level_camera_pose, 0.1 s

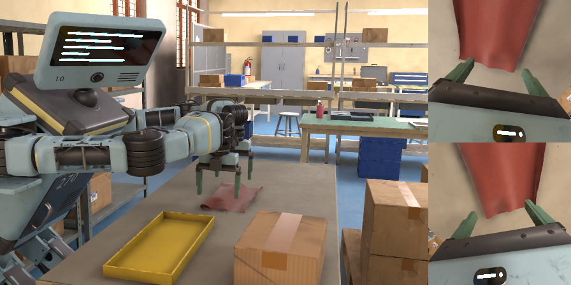R 17 401 1269, 0 100 1, 97 1 -25, 103. L 71 400 1471, 0 100 0, -96 0 26, 104. Base. Camera 449, 0 19 98, 100 -1 0
R504600567500600501597501475103 L518600618500600500404500526104 B500500500

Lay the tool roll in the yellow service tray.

R504602567500600501597501475099 L517602617500600500404500526101
